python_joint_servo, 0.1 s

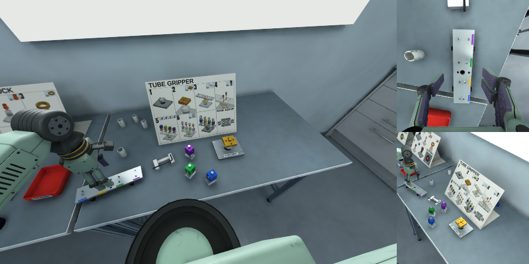R joints -107 98 77 124 76 96 58, 503 266 97, 0 0 -100, -97 -23 0, 80. Torso joints 618. Base. Head -12 48. Camera 233 -16 546, 65 -14 -74, -21 -98 0
arm.servo_j([-1.870, 1.713, 1.340, 2.170, 1.322, 1.676, 1.005])
arm.gripper.move(0.080)
torso.move(0.618)
base.move(0.000, 0.000, 0.000)
head.move(-0.211, 0.837)

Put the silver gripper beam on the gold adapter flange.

arm.servo_j([-1.882, 1.688, 1.377, 2.164, 1.366, 1.662, 1.053])
head.move(-0.212, 0.836)
